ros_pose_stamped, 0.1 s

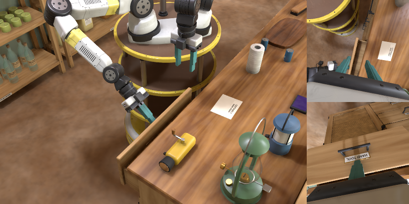R 610 -157 134, 54 54 -65, -70 71 1, 0. L 537 -13 359, 0 0 -100, 71 71 0, 54. Camera 1538 -243 1144, -72 7 -69, 13 99 -3
right_pose: {position: {x: 0.6103, y: -0.1569, z: 0.1344}, orientation: {x: -0.345, y: 0.839, z: 0.163, w: 0.388}}
right_gripper: {position: 0.0000}
left_pose: {position: {x: 0.5367, y: -0.0132, z: 0.3590}, orientation: {x: -0.382, y: -0.924, z: -0.003, w: 0.000}}
left_gripper: {position: 0.0537}

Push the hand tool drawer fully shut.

right_pose: {position: {x: 0.6202, y: -0.1463, z: 0.1340}, orientation: {x: -0.345, y: 0.839, z: 0.164, w: 0.388}}
left_pose: {position: {x: 0.5367, y: -0.0133, z: 0.3590}, orientation: {x: -0.382, y: -0.924, z: -0.002, w: 0.000}}
